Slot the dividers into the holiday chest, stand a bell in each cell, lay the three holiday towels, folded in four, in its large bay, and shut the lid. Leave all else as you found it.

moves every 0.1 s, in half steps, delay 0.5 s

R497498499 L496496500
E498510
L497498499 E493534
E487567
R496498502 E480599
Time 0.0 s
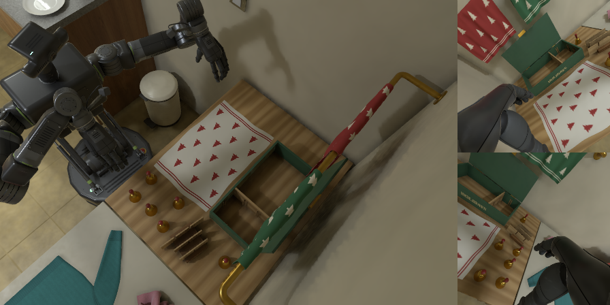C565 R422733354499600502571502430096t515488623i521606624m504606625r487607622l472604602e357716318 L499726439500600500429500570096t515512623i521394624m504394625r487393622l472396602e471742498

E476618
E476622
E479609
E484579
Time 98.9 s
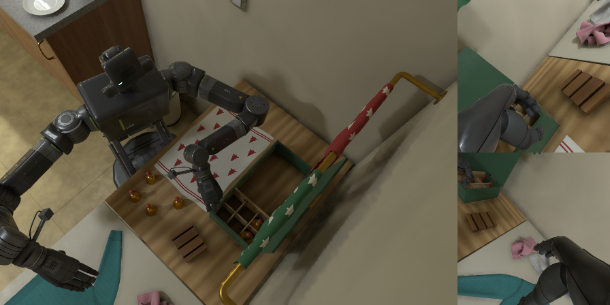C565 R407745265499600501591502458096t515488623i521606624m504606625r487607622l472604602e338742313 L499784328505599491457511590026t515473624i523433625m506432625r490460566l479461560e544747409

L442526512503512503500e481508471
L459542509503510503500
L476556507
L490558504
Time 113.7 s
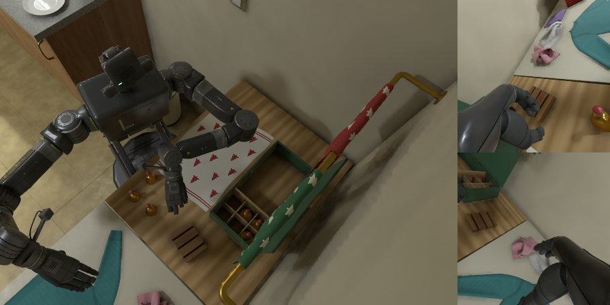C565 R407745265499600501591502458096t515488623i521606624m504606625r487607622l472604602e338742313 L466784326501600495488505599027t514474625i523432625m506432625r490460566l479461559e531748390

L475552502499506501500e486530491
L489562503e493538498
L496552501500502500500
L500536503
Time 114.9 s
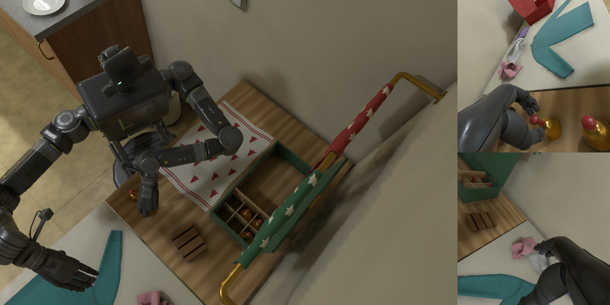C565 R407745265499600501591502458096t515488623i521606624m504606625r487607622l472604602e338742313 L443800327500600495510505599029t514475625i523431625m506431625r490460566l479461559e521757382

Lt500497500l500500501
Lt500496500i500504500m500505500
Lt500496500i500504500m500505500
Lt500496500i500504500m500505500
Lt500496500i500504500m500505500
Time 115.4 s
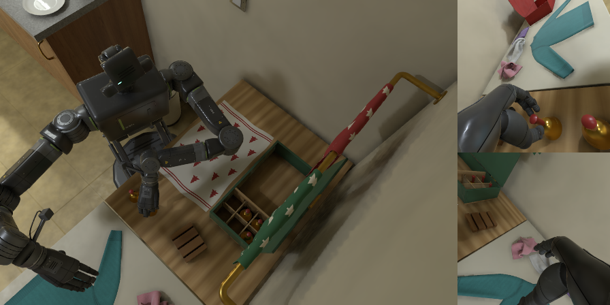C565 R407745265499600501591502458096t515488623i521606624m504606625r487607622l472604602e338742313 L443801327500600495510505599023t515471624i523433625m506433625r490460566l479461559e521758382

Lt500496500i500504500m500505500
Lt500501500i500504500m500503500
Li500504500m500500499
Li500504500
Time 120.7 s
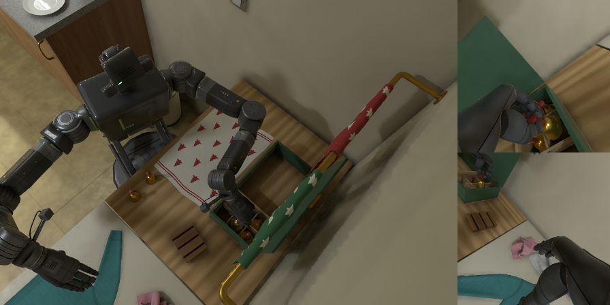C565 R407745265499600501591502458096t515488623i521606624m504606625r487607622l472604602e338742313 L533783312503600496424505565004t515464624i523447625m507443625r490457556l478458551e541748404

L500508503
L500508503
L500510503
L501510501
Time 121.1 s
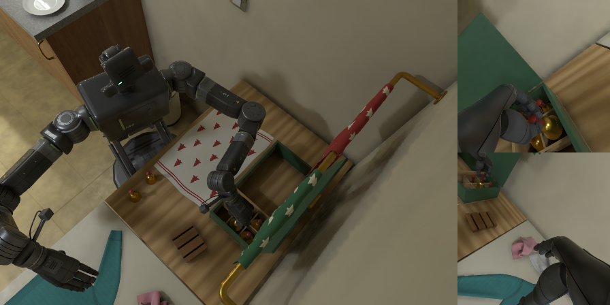C565 R407745265499600501591502458096t515488623i521606624m504606625r487607622l472604602e338742313 L533785312503600497425505565004t515464624i523447625m507443625r490457556l478458551e541749404

L501510501
L500510503
L500510503
L500508503
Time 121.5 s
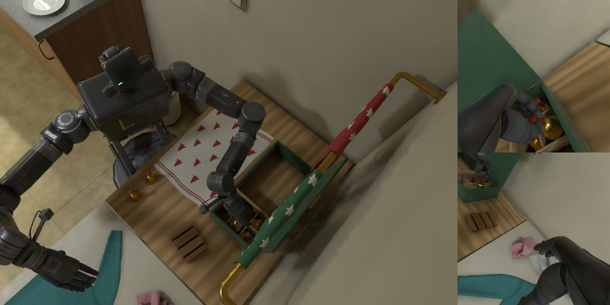C565 R407745265499600501591502458096t515488623i521606624m504606625r487607622l472604602e338742313 L533787312503600497425505565004t515464624i523447625m507443625r490457556l478458551e542749404

L500508503
L500508503
L500510503
L500510503
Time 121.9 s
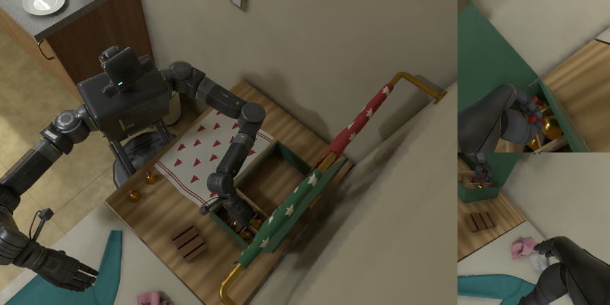C565 R408745265499600501591501458096t515488623i521606624m504606625r487607622l472604602e338742313 L533790312503600497425505565004t515464624i523447625m507443625r490457556l478458551e542751404

L500510503
L500510503
L500510503
L500510503
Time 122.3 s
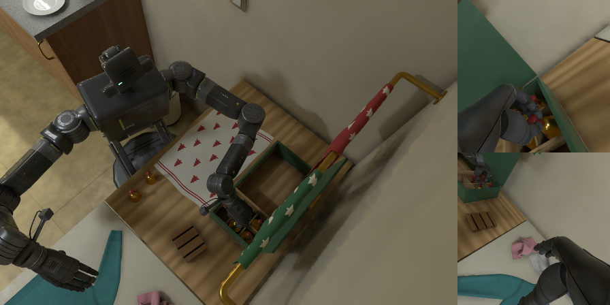C565 R407745265499600501591501458096t515488623i521606624m504606625r487607622l472604602e338742313 L533792312503600497425505565004t515464624i523447625m507443625r490457556l478458551e541752404

L501510501
L501508501
L501506501
L500506503500500500500
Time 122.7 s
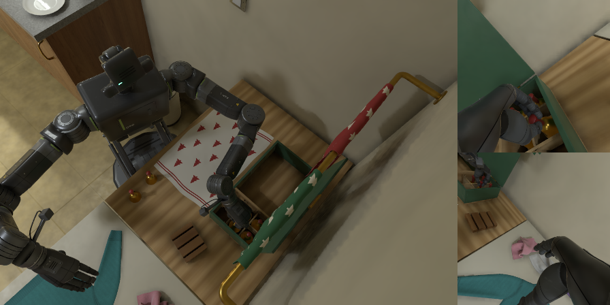C565 R407745265499600501591502458096t515488623i521606624m504606625r487607622l472604602e338742313 L533795312503600497425505565004t515464624i523447625m507443625r490457556l478458551e541753404

L499506504
L499504504
L501506504t501489497i499503499m499508496
L501506504
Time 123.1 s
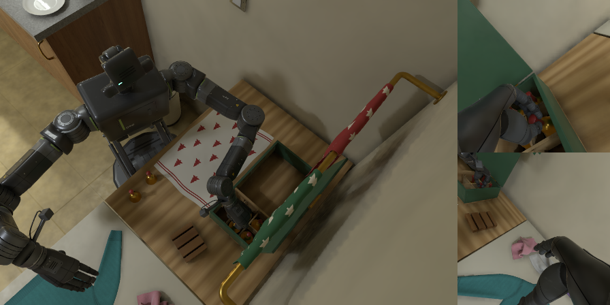C565 R407745265499600501591502458096t515488623i521606624m504606625r487607622l472604602e338742313 L533798312503600497424505565004t515464624i523447625m507443625r490457556l478458551e541755404

L500498503
hold
L501498501
hold
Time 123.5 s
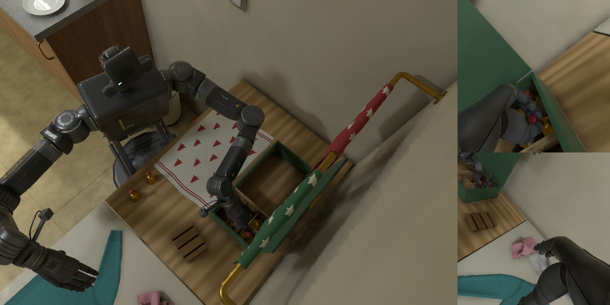C565 R407745265499600501591501458096t515488623i521606624m504606625r487607622l472604602e338742313 L532799312503600497425505565004t515464624i523447625m507443624r490457556l478458551e541755405

hold
hold
Lt500492498m500506498
Lt500497499i500501499m500502499
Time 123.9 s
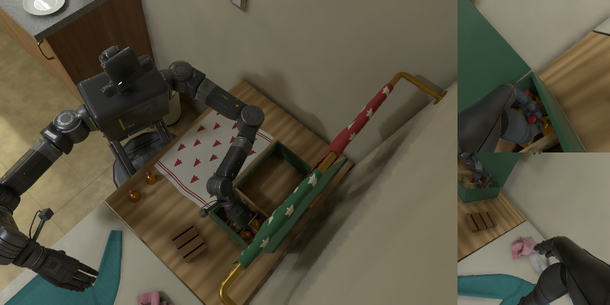C565 R408745265499600501591502458096t515488623i521606624m504606625r487607622l472604602e338742313 L533799312503600497424504565003t515464624i523448625m506443624r490457556l478458551e541755404

Lt500501500i500499500m500499500
Lt500501500i500499500
Lt500502500i500498500m500498500
hold
Li500498500
Lt500504500i500493500m500496500r500502502l500501502
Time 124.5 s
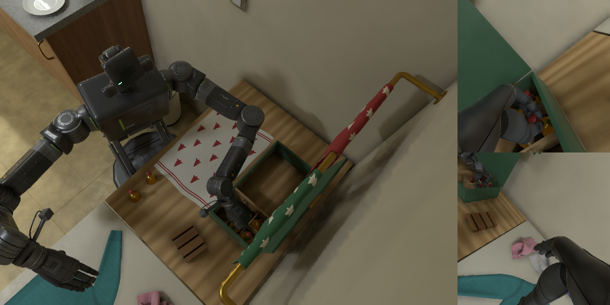C565 R407745265499600501591501458096t515488623i521606624m504606625r487607622l472604602e338742313 L533799312503600497424504565006t515465624i523446625m506442625r490457556l478458551e541755404

Lt500503500i500493500m500495500r500501504l500501503
Lm500497500r500503505l501502506
Li500497501m500499501r500501506l500501504
Lr500500504l500500503
Lr500500504l500500502
Lr500500502
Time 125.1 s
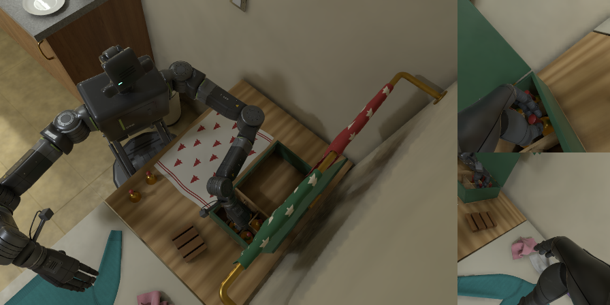C565 R407745265499600501591501458096t515488623i521606624m504606625r487607622l472604602e338742313 L533799312503600497424504565013t515468624i523441625m506439624r490458557l478459552e541755404

Lr500500502
Ll501500501
Lr500500501
hold
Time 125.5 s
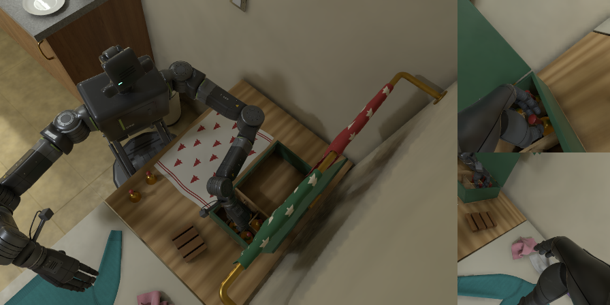C565 R407745265499600501591502458096t515488623i521606624m504606625r487607622l472604602e338742313 L533799312503600497424504565018t515469624i524437626m506436625r490459563l478460557e541755404

L500488503l500501501
L500468503
L496446504500502500500
L490434507500504500500
L477438511500510500500t500501500
L462454515500516500500
L445472518501522501500i500499500m500499500
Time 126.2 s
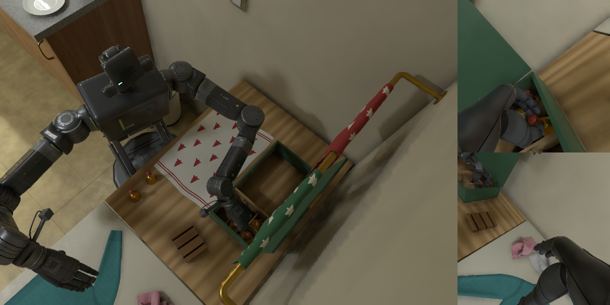C565 R408745265499600501591502458096t515488623i521606624m504606625r487607622l472604602e338742313 L533797312503600497424504565018t515469624i523437626m506436625r490460566l479461559e541754404

L432486522503528500500t500501500e501490501
L426494524503530500500e501492501
L425494526501530501500e501498501
L422496526501532501500t500501500i500499500m500499500e499502499
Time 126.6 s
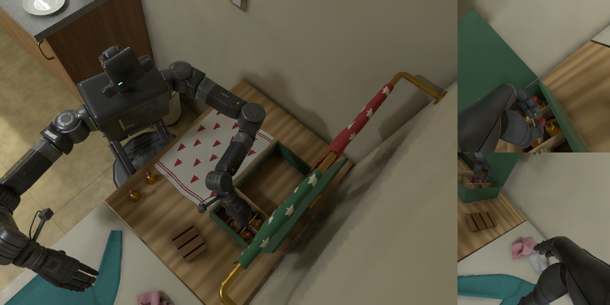C565 R407745265499600501591501458096t515488623i521606624m504606625r487607622l472604602e338742313 L529785313503600497428505569018t515470624i523437626m506436625r490460566l478461559e542749405

L423498524501532501500e497502497
L420498524503532503500t500501500i500499500e494500491
L420498524503530503500t500501500
L420496524501532501500t500501500i500499500m500499500
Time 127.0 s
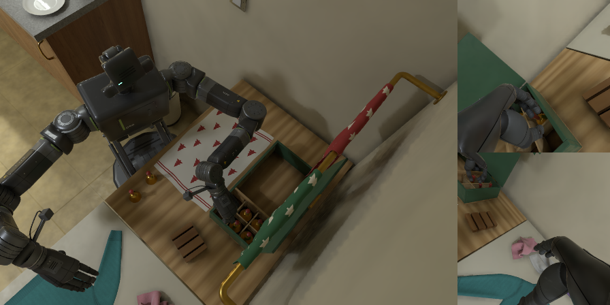C565 R407745265499600501591502458096t515488623i521606624m504606625r487607622l472604602e338742313 L515783317503600498443504582020t515471624i524436626m506436625r490460566l478461559e542748405

L420496524501532501500
L423498524501530501500t500501500i500499500m500499500
L423500524501530501500
L423500524501532501500t500501500i500499500m500499500
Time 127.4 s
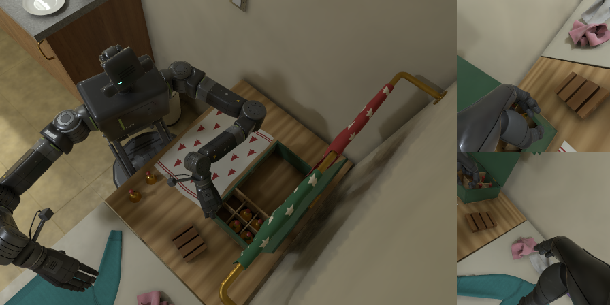C565 R407745265499600501591501458096t515488623i521606624m504606625r487607622l472604602e338742313 L498783322501600498463502593022t515472624i524435626m506435625r490460566l478461559e541748404

L426498524501532501500t500501500
L426498521501530501500t500501500i500499500m500499500e482494473
L423498519501530501500
L425500517503530500500t500501500i500499500m500499500
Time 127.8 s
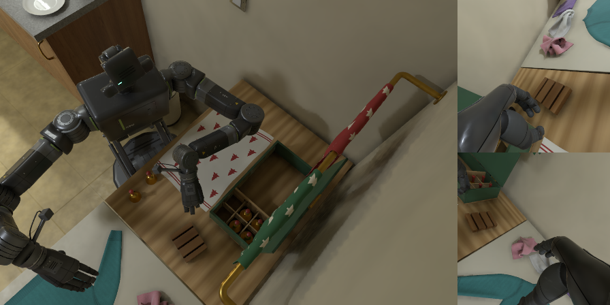C565 R407745265499600501591502458096t515488623i521606624m504606625r487607622l472604602e338742313 L481783327501600499484501599024t515472624i524434626m506434625r490460566l478461559e539749400

L426498519503532500500
L426500519503532500500t500501500
L428500517500530500500
L426502516500530500500i500499500m500499500
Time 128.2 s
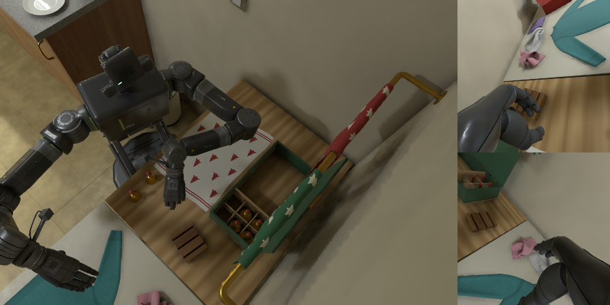C565 R407745265499600501591502458096t515488623i521606624m504606625r487607622l472604602e338742313 L465783331500600500507500600026t515473624i524433626m506433626r490460566l478461559e535748394

L425502517503532500500
L428504517503530500500t500501501
L433506517503528500500t500501501
L440516516501524501500t500501500
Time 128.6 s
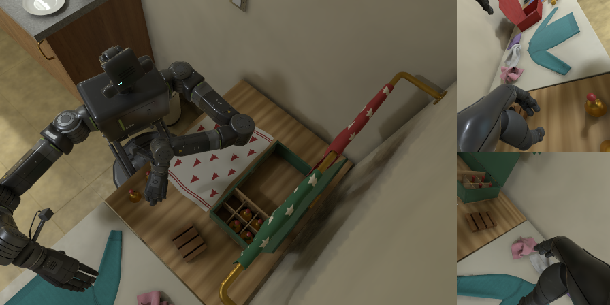C565 R407745265499600501591501458096t515488623i521606624m504606625r487607622l472604602e338742313 L449783335501600502530498595027t515474624i524432626m506432626r490460566l478461559e528749387

L455532511500520500500
L470548507500514500500
L486560505e493532498
L496558504
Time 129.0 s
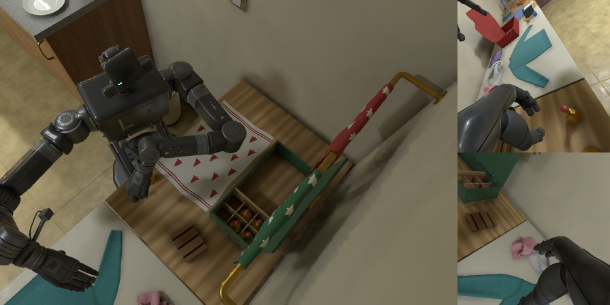C565 R407745265499600501591502458096t515488623i521606624m504606625r487607622l472604602e338742313 L433784338502600503550496587029t515475625i524431626m506431626r490460566l478461559e519750380

L500546503
L500530503
hold
hold
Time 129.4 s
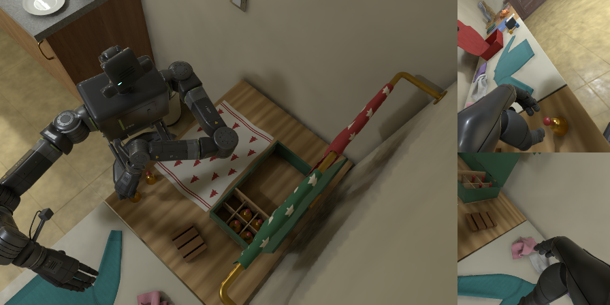C565 R407745265499600501591502458096t515488623i521606624m504606625r487607622l472604602e338742313 L425792340503600504561495579029t515476624i524431626m506431626r490460566l478461559e515755378

hold
L500496506t501499500i500502500m500501500
L497496508t501495499i500504499m500503499r500500499
Lt500498500m500503500r500500501
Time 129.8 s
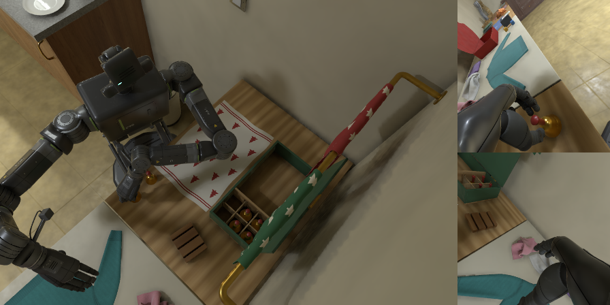C565 R408745265499600501591502458096t515488623i521606624m504606625r487607622l472604602e338742313 L424801340503600504561495579030t514476624i524431626m506431626r490460566l478461559e515759378

L499496504t500496500i500506500m500505500r500500501
Lt500497500i500504500m500504500
Lt500496500i500504500m500505500
L501498501t500496500i500505500m500505500
Lm500505500r500500499
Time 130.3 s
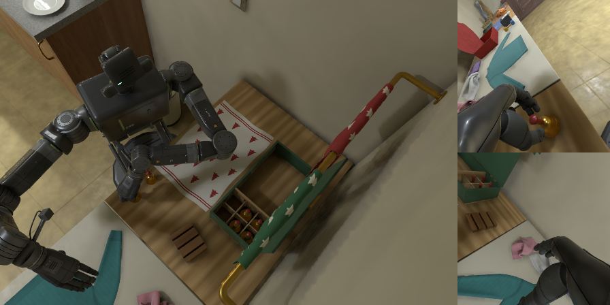C565 R407745265499600501591502458096t515488623i521606624m504606625r487607622l472604602e338742313 L424801341503600504561495579025t515473624i524434625m506433625r490460566l478461559e515759378

Lt500496500i500505500m500505500
Lt500496500i500505500m500505500
Lt500498500i500505500m500501500
Lt500501500i500505500m500500499
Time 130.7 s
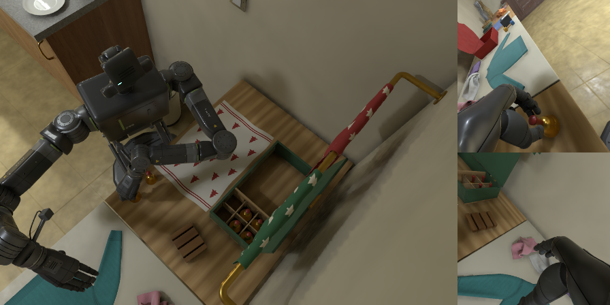C565 R407745265499600501591502458096t515488623i521606624m504606625r487607622l472604602e338742313 L424801341503600504561495579016t515470624i524439625m506438625r490460567l478461560e515759378

Lt500495499i499501499m500504498
Lt500490497i499502498m500506497r500500498l501499498
Lm500506498r500500497
Lt500495499m500504499l501500497
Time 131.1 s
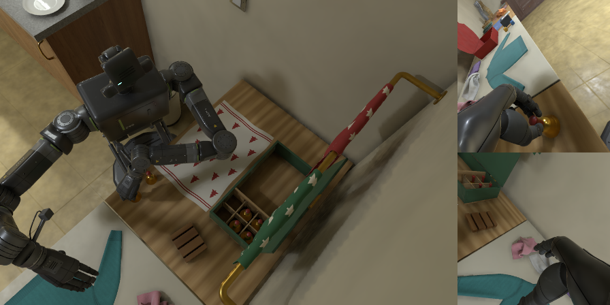C565 R407745265499600501591502458096t515488623i521606624m504606625r487607622l472604602e338742313 L424801341503600504561495579008t515467625i524445626m506442626r490460566l478461560e515759378

Lt500495499r500500497l500500498
Lt500493498m500506498r500500497l500500498
Lr500500497l500500498
L500486503t499491497i500502500m499507497r500500497l501499498
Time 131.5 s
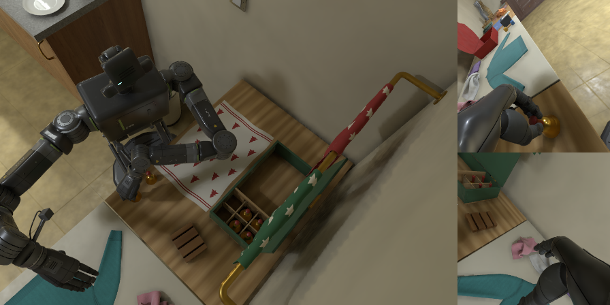C565 R407745265499600501591502458096t515488623i521606624m504606625r487607622l472604602e338742313 L424801341503600504561495579005t516465624i523448624m506443625r490460565l479461558e515759378

L500462503l501499498
L499436504t499493498r500499497l500499498
L499418504
L500410506t499492498m500507497l500500498
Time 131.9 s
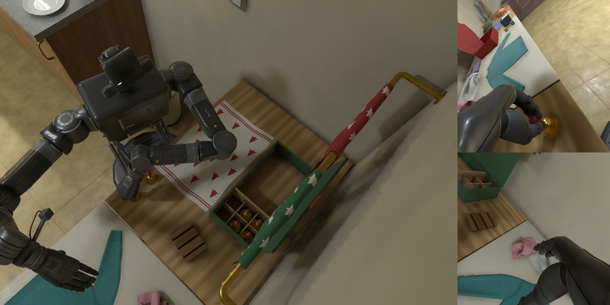C565 R407745265499600501591501458096t515488623i521606624m504606625r487607622l472604602e338742313 L424801341503600504561495579005t516465624i523448624m507443626r490460561l479460556e515759378

L503408503t499490497i499502499m500508496r499499499l500499498e496442496
L513418502500496500500t499489496i499503499r499499499
L525432498500490500500m500509496
L544454496500484500500t499489496r500499499
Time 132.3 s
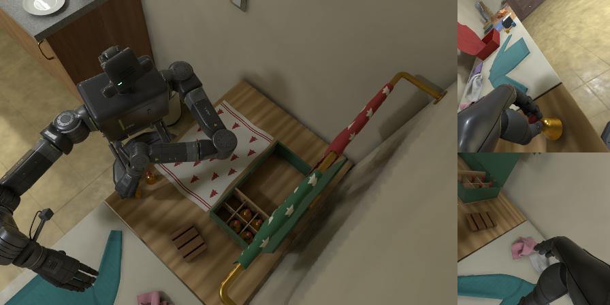C565 R408745265499600501591502458096t515488623i521606624m504606625r487607622l472604602e338742313 L424792341503600504560495579004t516464624i523448625m506443626r490459558l479459553e515753377

L561472494500476500500
L572484494500472500500
L575492494500470500500
L576496493500468500500
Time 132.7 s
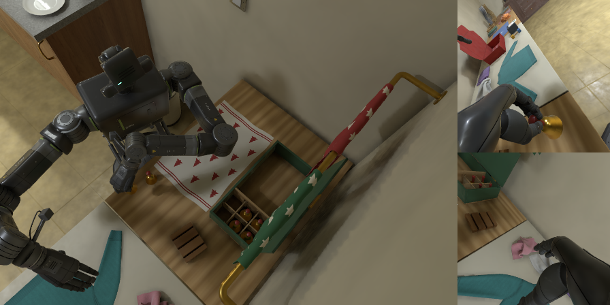C565 R407745265499600501591501458096t515488623i521606624m504606625r487607622l472604602e338742313 L425775341503600504559496581003t516464624i523449625m506443626r490458557l478458551e516742377

L579498493500468500500
L579498493499468499500
L581498494499468499500
L579496496500468500500
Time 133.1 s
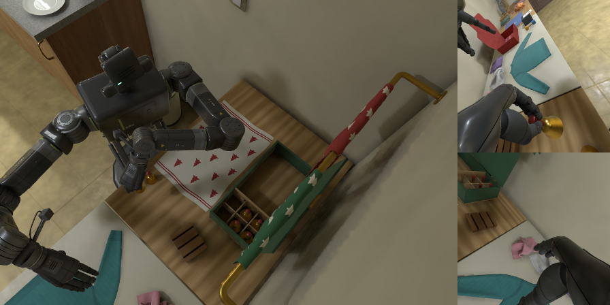C565 R408745265499600501591502458096t515488623i521606624m504606625r487607622l472604602e338742313 L438769339502600504544496590003t516464624i523449625m507443626r490458556l478458551e524741384

L579496496500468500500e529494539
L578496497500468500500e529494539
L579496498500468500500i500501499m499510495r500499500e526496539
L579498501501468499500
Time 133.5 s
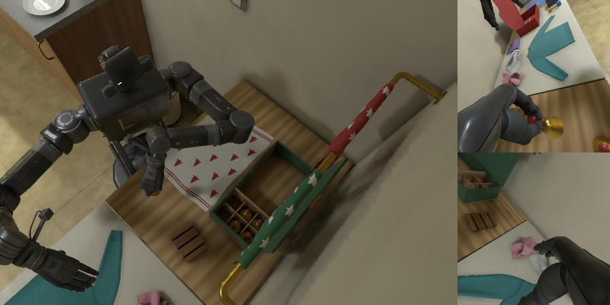C565 R408745265499600501591501458096t515488623i521606624m504606625r487607622l472604602e338742313 L455769337500600504522496597003t516464624i523449625m507443626r490458556l478458551e532741392

L581498503500468497500
L578500505500468500500
L575498505500468500500
L576498504500468500500
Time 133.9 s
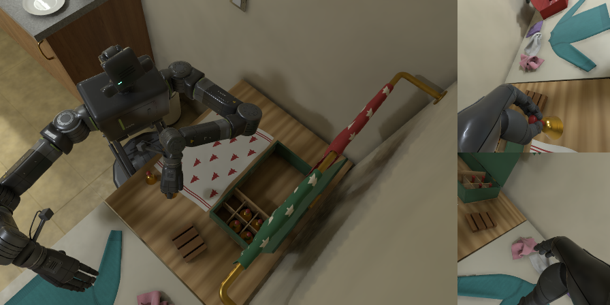C565 R407745265499600501591502458096t515488623i521606624m504606625r487607622l472604602e338742313 L472769335499600504499496600003t516464624i523449625m507443626r490458556l478458551e539741400

L576498501499468499500
L578500500500468500500
L579498501500468500500
L579498504500468500500t498489496i500501500e510496524
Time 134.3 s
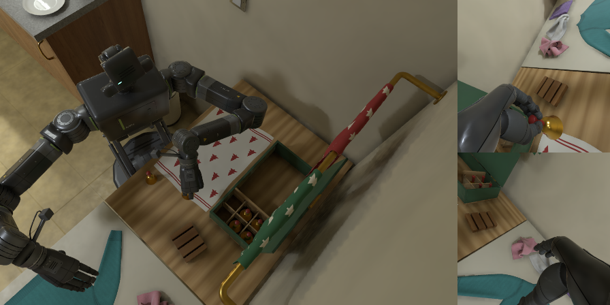C565 R408745265499600501591501458096t515488623i521606624m504606625r487607622l472604602e338742313 L488769335498600504476496597003t516464624i523449624m506443626r490457556l478458551e543741408

L576498507500470497500e510494524
L576498507500470497500e508494523
L573500504500470500500
L568504504500472500500
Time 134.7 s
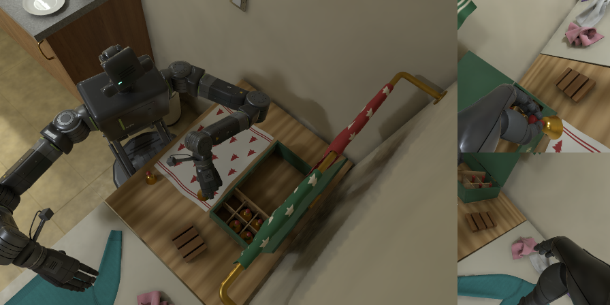C565 R407745265499600501591501458096t515488623i521606624m504606625r487607622l472604602e338742313 L505770335497600504454495589003t516464624i523449624m506443626r490457556l478458551e546742414

L557512504500476500500
L540520503499484499500
L520526503499492499500
L504522504
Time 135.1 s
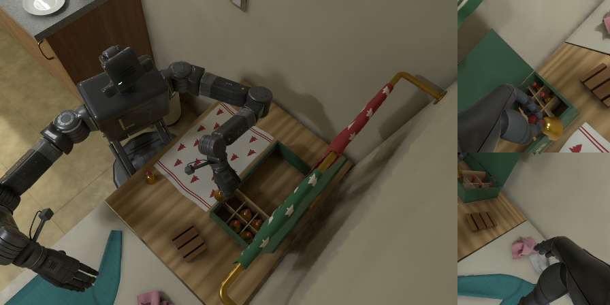C565 R407745265499600501591501458096t515488623i521606624m504606625r487607622l472604602e338742313 L521770335497600503435496576002t516463624i524449624m506443626r490457556l478458551e548741418

hold
Lt497490497m500511495
hold
hold
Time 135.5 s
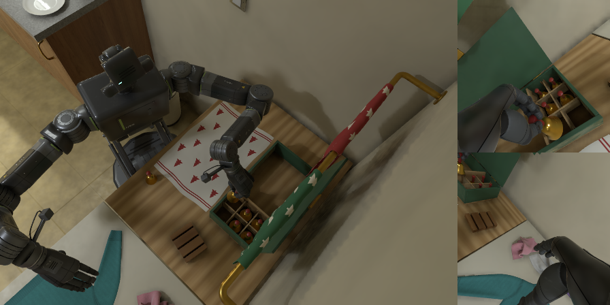C565 R408745265499600501591502458096t515488623i521606624m504606625r487607622l472604602e338742313 L532773335496600502425496566002t516463624i524449624m506443626r490457556l478458551e549743420

L501498501
L501500501496500496500
L504502501493500490500
L503504503493500493500
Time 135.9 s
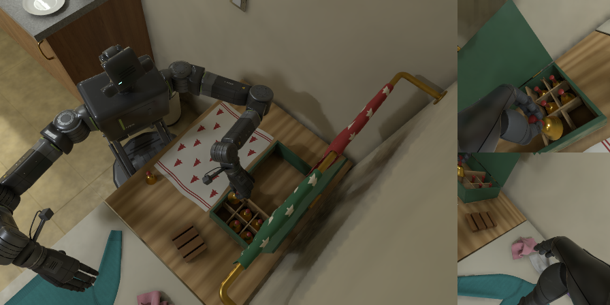C565 R407745265499600501591502458096t515488623i521606624m504606625r487607622l472604602e338742313 L532776335497600502424496565003t516464624i524449624m507443626r490457556l478458551e549744421

L500508503
L500510503
L500510503
L500510503
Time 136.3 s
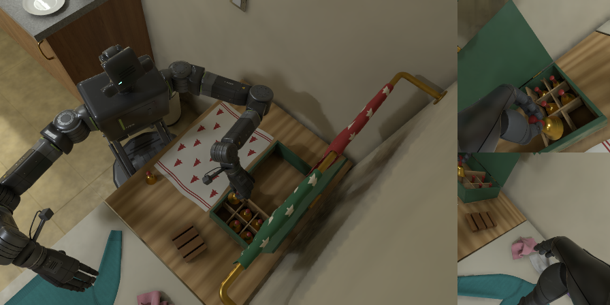C565 R408745265499600501591502458096t515488623i521606624m504606625r487607622l472604602e338742313 L532776335499600501424499566003t515464624i524449624m507443626r490457556l478458551e549745421

L500510503t498488496i500499500
L500510503
L500510503
L500510503
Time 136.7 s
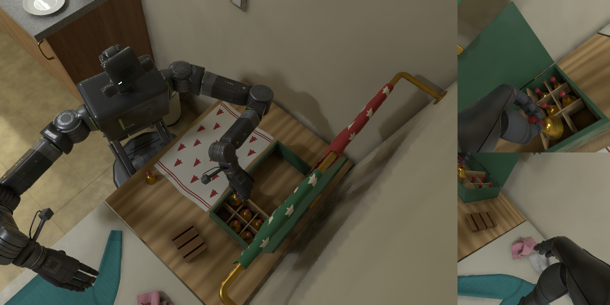C565 R408745265499600501591502458096t515488623i521606624m504606625r487607622l472604602e338742313 L532778335501600498424502565003t515464624i524449624m507443626r490457556l478458551e549746422

L500510503
L500510503
L500508503
L501508504
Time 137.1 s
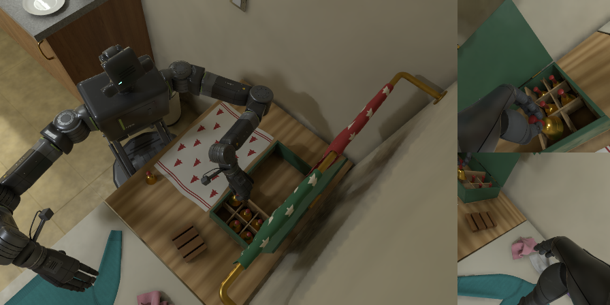C565 R408745265499600501591502458096t515488623i521606624m504606625r487607622l472604602e338742313 L532780335501600498424502566004t515464624i524448624m507443626r490457556l478458551e549747422

L501508504
L500510503
L501510501
L501510501
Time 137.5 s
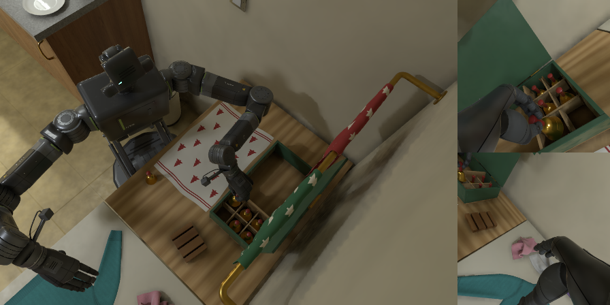C565 R408745265499600501591502458096t515488623i521606624m504606625r487607622l472604602e338742313 L532783335501600498424502565004t515464624i524448624m507443626r490457556l478458551e550748422

L500510503t499488496i499501500m498512494
L500508503
L501508501
L501508501e500498500
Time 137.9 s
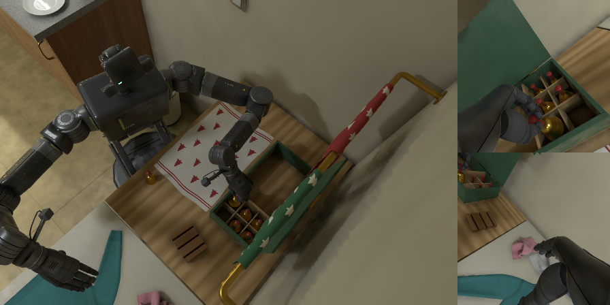C565 R408745265499600501591502458096t515488623i521606624m504606625r487607622l472604602e338742313 L532785335501600498424502565004t515464624i524448624m507443626r490457556l478458551e550750423

L500510503
L500508503
L500510503
L501510501
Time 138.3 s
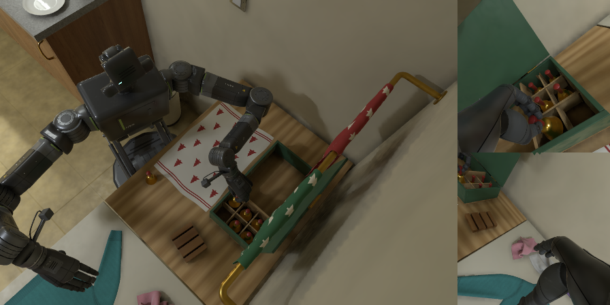C565 R408745265499600501591502458096t515488623i521606624m504606625r487607622l472604602e338742313 L532788335501600498424502566003t515464624i523448625m506443626r490457556l478458551e550751423

L500510503
L500510503
L500510503
L501508501
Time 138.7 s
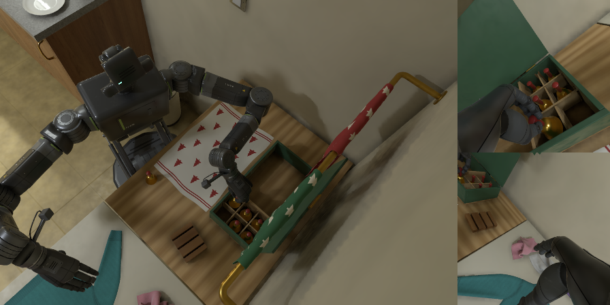C565 R408745265499600501591502458096t515488623i521606624m504606625r487607622l472604602e338742313 L532790335501600498424502565003t515464624i523448625m506443626r490457556l478458551e550751423

L500508500
L499508501
L499508501
L500508503
